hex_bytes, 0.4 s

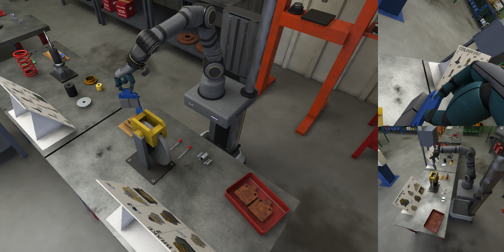R -237 590 723, 1 100 0, -100 1 0, 7, tips 13 25 104, 13 53 105, 5 37 53. Base. Camera 987, 0 74 67, 100 0 0

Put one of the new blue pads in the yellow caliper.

94951782C8057FAEA8FFF800800800800800800800800800800800800
